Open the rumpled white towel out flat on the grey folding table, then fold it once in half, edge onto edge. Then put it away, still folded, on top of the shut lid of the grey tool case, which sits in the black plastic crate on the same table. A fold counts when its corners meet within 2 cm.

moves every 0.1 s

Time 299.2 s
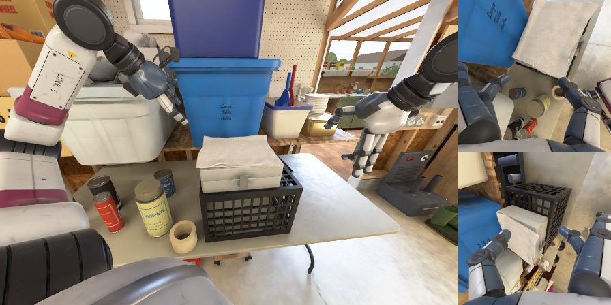C528 R576539350478581555521559422082t500450645i523599632m500549647r477603629e610515245 L463521363538575555539541417081t500550645i523398629m500452647r477400631e388537322 E538528

done
